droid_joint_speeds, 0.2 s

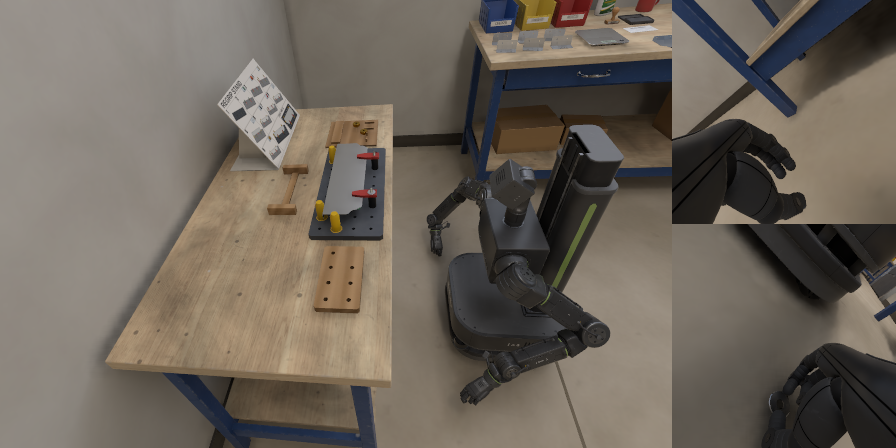R joints 9 66 -65 64 134 -52 -141, 226 -430 6, 0 0 -100, -12 99 0, 10, tips 14 23 91, 15 54 92, 6 37 57, -8 34 52, -17 33 47. L joints -61 8 31 130 14 -31 23, 193 423 161, 15 9 -99, -85 -50 -17, 22, tips 13 -22 104, 20 -57 105, 5 -57 105, -8 -34 55, -18 -33 50. Torso joints 121. Base. Camera 456 1004 1593, 17 -72 -68, -99 -12 -11

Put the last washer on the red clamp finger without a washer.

[-0.05, 0.27, 0.03, 0.39, 0.00, 0.08, 0.15, 1.00, 0.000, 0.000, 0.000, 0.000, 0.000, 0.000, 0.000, 0.000, -0.006, 0.000, 0.000, 0.000, -0.003, 0.000, -0.007, 0.00, 0.00, 0.00, 0.00, 0.00, 0.00, 0.00, 0.73, 0.000, 0.000, 0.000, 0.000, 0.000, 0.000, 0.000, 0.000, 0.000, 0.000, 0.000, 0.000, 0.000, 0.000, 0.000, 0.000, 0.000, 0.000, 0.00]
